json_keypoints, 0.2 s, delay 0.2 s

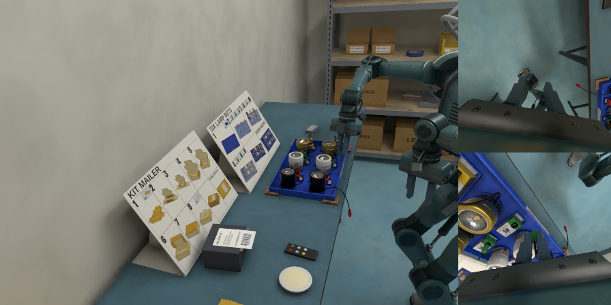R 451 -107 889, 14 22 -97, -79 62 2, 12. L 310 335 979, 0 0 -100, 70 -71 0, 39. Base. Camera 656 1213 1605, 16 -87 -47, -99 -13 -10
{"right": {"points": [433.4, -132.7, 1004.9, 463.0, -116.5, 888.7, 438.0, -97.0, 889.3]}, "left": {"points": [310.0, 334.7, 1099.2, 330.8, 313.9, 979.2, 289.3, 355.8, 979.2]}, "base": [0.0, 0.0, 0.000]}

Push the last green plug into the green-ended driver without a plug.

{"right": {"points": [462.1, -158.5, 1002.6, 482.6, -131.8, 887.0, 464.0, -124.6, 887.1]}, "left": {"points": [310.2, 334.5, 1099.2, 331.0, 313.7, 979.2, 289.4, 355.6, 979.2]}, "base": [0.3, 0.0, 0.000]}
